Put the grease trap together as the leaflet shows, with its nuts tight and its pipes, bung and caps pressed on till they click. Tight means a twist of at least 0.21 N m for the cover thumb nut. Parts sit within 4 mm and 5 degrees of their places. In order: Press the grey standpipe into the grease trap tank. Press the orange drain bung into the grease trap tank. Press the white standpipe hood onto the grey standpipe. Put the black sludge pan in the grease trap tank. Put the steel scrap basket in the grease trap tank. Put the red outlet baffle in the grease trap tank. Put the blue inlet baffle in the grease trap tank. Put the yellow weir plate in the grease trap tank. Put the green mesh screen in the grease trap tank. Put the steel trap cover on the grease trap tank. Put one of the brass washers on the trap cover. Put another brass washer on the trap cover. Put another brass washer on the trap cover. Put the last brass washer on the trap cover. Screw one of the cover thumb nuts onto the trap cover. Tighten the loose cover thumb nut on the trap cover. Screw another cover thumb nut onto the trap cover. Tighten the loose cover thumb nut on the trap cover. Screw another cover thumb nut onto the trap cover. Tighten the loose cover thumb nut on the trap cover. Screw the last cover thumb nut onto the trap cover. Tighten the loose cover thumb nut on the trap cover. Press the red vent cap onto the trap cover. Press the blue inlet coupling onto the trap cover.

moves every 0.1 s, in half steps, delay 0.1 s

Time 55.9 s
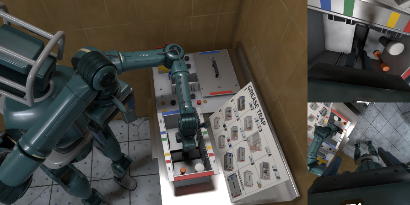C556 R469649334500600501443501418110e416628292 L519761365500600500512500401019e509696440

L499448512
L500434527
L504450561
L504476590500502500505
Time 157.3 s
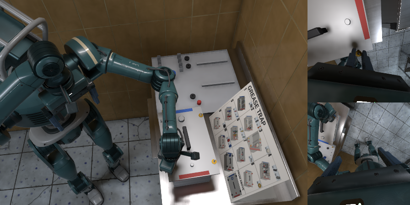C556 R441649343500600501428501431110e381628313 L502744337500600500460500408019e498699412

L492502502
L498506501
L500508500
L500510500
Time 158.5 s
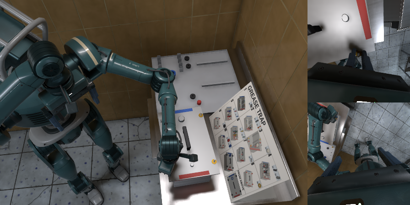C556 R441649343500600501428501431110e381628313 L500750337499600499460499408019e497702413

L500502500
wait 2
L500502500500500500515
L500502500500500500512
hold
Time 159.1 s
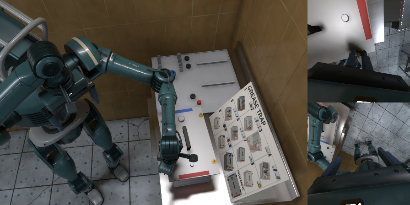C556 R441649343500600501428501431110e381628313 L500750337499600499460499408023e497702413

hold
L501494502
L501482502
L499462507500502500500
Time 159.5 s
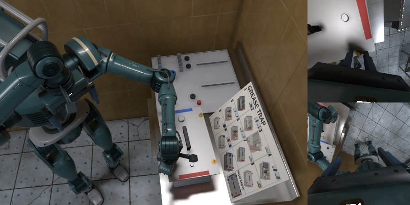C556 R441649343500600501428501431110e381628313 L500750337499600500460499408031e497702413

L498446519500504500500
L497452542500512500500
L497474573500520500500
L497494594500526500500e513494595
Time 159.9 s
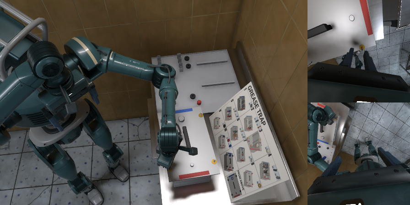C556 R441649343500600501428501431110e381628313 L500741340499600499458499409031e499698417

L496502601500528500500e508490602
L496504606501528502500
L495504604501528502500
L496504606500528500500
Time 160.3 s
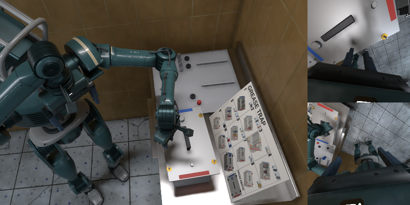C556 R441649343500600501428501431110e381628313 L499740364499600499439499421031e501696439

L494502607500528500500
L494502607503530501500
L495504604503530501500
L497510603501528502500
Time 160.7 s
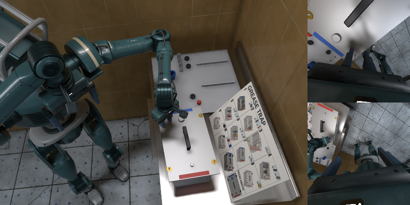C556 R441649343500600501428501431110e381628313 L498740387500600499423499436031e495691463

L497516603500526500500
L496524601500526500500
L494534593500526500500
L498554571502520499500
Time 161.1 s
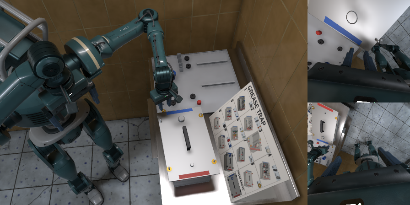C556 R441649343500600501428501431110e381628313 L498743407500600499413499451031e483680484

L500578540503510501500
L502588517501504502500
L501580506500502500500
L501560502
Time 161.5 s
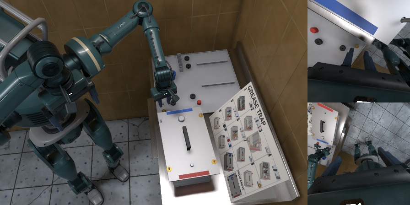C556 R441649343500600501428501431110e381628313 L497759420499600500407499463031e479676488

L500536500
L500520500
L500510500
L500504500
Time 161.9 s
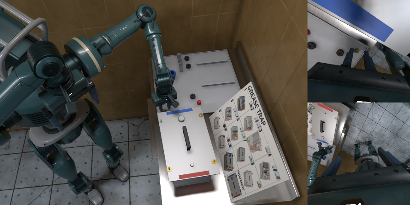C556 R441649343500600501428501431110e381628313 L497769420499600500407499463031e481679486

hold
hold
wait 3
L498512505
L496528513
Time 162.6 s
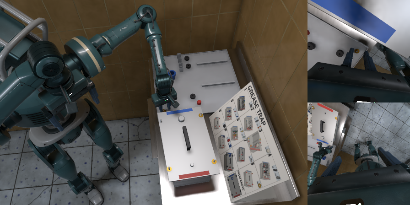C556 R441649343500600501428501431110e381628313 L497769420499600500407499463031e481679486

L495544521499500498500
L492552524
L495542516
L497526508
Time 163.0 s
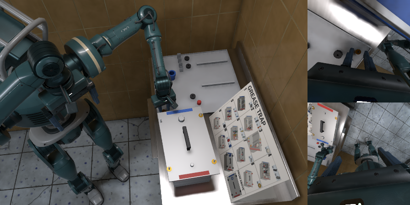C556 R441649343500600501428501431110e381628313 L496778424500600500407500463031e481680485

L498514501
L500508500
hold
hold
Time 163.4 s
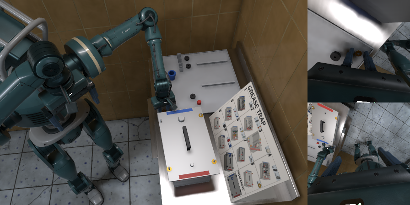C556 R441649343500600501428501431110e381628313 L496782425500600500407500463031e482681485

L500500500500500500469
hold
hold
hold
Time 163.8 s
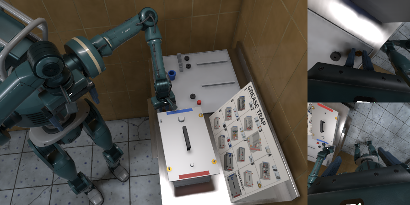C556 R441649343500600501428501431110e381628313 L496782425500600500407500463020e482681485

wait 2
L500498500
L500486500
L500470500
L500444500
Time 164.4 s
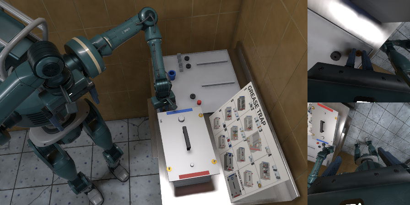C556 R441649343500600501428501431110e381628313 L496781425500600500407500463019e482681485

L499420498e474468524
L497406499e467470528
L498402496
L496410484500506500500
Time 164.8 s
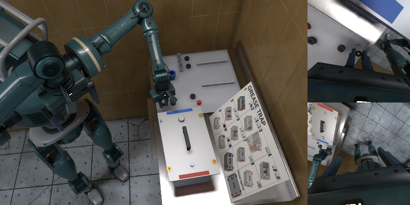C556 R441649343500600501428501431110e381628313 L496765425500600499407500463019e476674490

L496424466501514502500
L496444439501524502500
L495464421500532500500
L494470413500536500500
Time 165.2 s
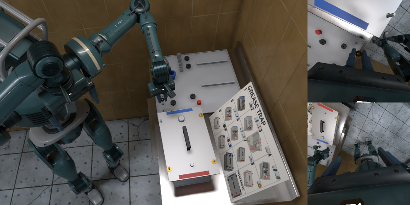C556 R441649343500600501428501431110e381628313 L495748418500600500404500473019e477675489

L494472413500536500500
L494476413500534500500
L495482417500532500500
L496494435500526500500
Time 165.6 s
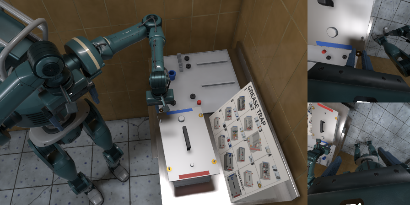C556 R441649343500600501428501431110e381628313 L494742399500600500400500499019e490687475

L496504457500518500500e520518456
L498514479500510500500e510504479
L501518493
L500514500
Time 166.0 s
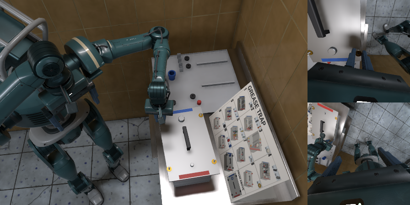C556 R441649343500600501428501431110e381628313 L493742388500600500401500514019e495692464

L500508500
hold
hold
hold
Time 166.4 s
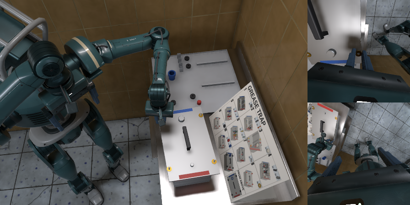C556 R441649343500600501428501431110e381628313 L493744388500600500401500514019e495692464

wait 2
L499500503
L497500508
L498500510
L499500512
L497498513
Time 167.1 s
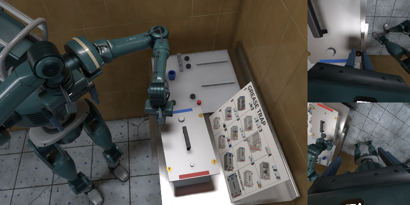C556 R441649343500600501428501431110e381628313 L493744390500600500401500514019e494691465

L498498510
L498502505
L499506503
L500508500
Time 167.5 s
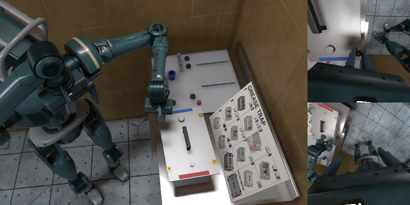C556 R441649343500600501428501431110e381628313 L492744392500600500401500514019e493691467

L502510499
L502512499
L500500500
hold
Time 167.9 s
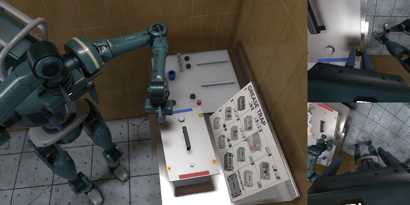C556 R440649343500600501428501431110e381628313 L492746392500600500401500514019e493691467

hold
hold
hold
hold
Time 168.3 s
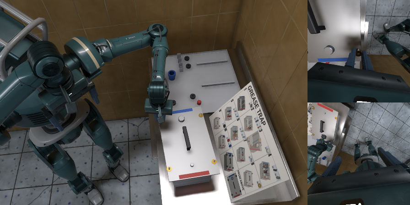C556 R441649343500600501428501431110e381628313 L492745392500600500401500514019e493691468

L501494497
L501488493
L500490487
L501496484501500502500
L500500487
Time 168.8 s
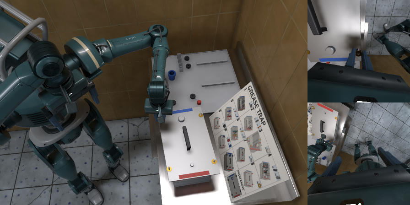C556 R441649343500600501428501431110e381628313 L492743390500600500401500514019e494691466

L500500491
hold
L500500500
hold
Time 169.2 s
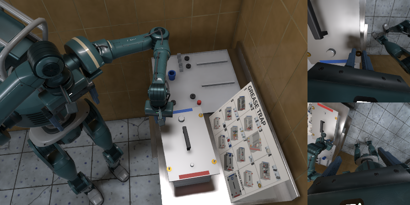C556 R441649343500600501428501431110e381628313 L492743388499600500401499514019e495692464

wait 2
L499502503
L499502507498500501500
L501502511
L501502511
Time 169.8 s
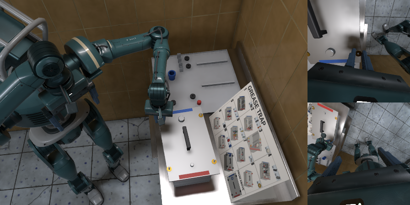C556 R441649343500600501428501431110e381628313 L492744389499600500401499514019e495692465

L501502511
L501502511
L499502507
L498504501
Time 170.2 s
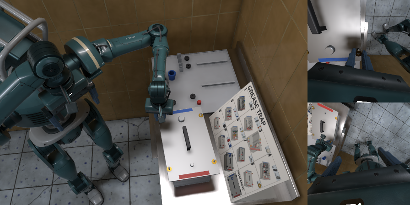C556 R441649343500600501428501431110e381628313 L492744391499600500401499514019e493691467

L500508500
L502512499
L500512500
L498512501
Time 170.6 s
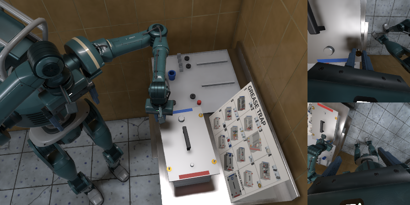C556 R441649343500600501428501431110e381628313 L492746392499600500401499514019e493691468

L500510500
L500512500
L500512500
L500512500
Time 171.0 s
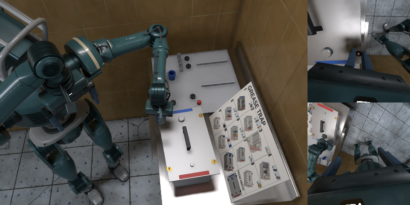C556 R441649343500600501428501431110e381628313 L492749392499600500401499514019e493692468

L500510500
hold
hold
L500500500500500500514
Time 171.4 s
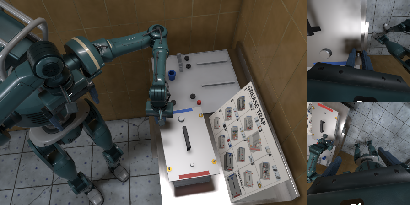C556 R441649343500600501428501431110e381628313 L492750392499600500401499514019e493692468

L500500500500500500512
hold
hold
hold
L500490500
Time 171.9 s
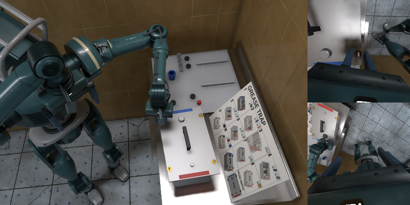C556 R441649343500600501428501431110e381628313 L492750392499600500401499514031e493692468

L501474502
L507460510500496500500
L516450519500492500500
L536466540500482500500
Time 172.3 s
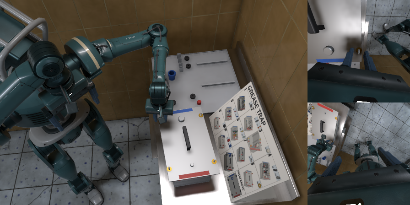C556 R441649343500600501428501431110e381628313 L493745392499600500401499513031e493690469

L558496560500472500512
L570518574500466500500
L572524578500466500500
L574524579499464498500
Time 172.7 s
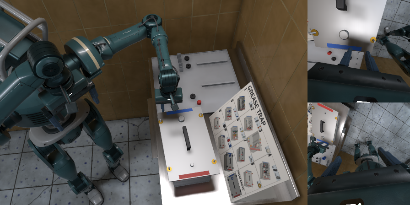C556 R441649343500600501428501431110e381628313 L504743404499600499400499494043e487684478

L574524579499464498500
L573524580502464499500
L572524578502466499500
L574524579499464498500
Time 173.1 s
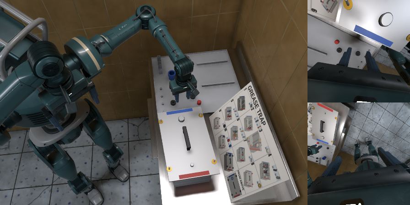C556 R441649343500600501428501431110e381628313 L520748422499600499406499467043e481679485

L572524578499464498500
L560538564500472500500
L543558545500480500500
L527574527502488499500
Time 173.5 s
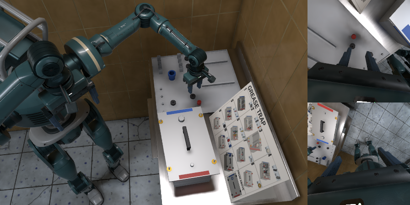C556 R441649343500600501428501431110e381628313 L536755438500600499417499445043e481678486

L511578508
L500564500
L499540498
L500522500
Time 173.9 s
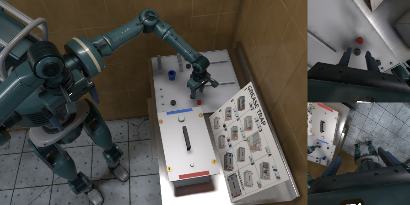C556 R441649343500600501428501431110e381628313 L539770441499600500420499440043e484683482

L499512498
hold
L500500500
hold
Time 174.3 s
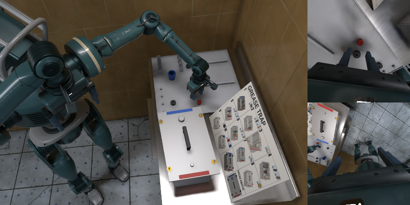C556 R441649343500600501428501431110e381628313 L539774441500600500420500440043e485684482

L500500500
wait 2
L493508508
L487518518
L482530525
L481538528
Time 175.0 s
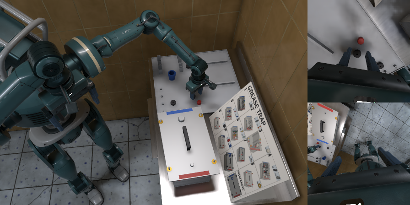C556 R441649343500600501428501431110e381628313 L538776443500600500420500440043e484683482

L489532517
L495524507
L498516501
L500508500
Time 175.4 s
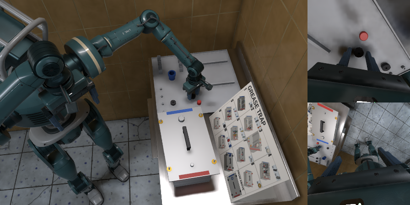C556 R441649343500600501428501431110e381628313 L535782447500600499420500440043e484684483

L500502500
hold
L500500500500500500460
L500500500500500500460
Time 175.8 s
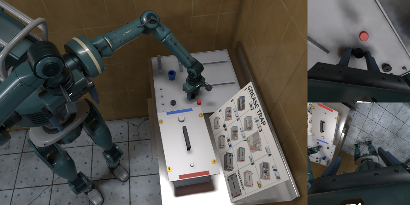C556 R441649343500600501428501431110e381628313 L535784447500600499420499440043e484684482

L500500500500500500463
hold
L500498500
L500484500
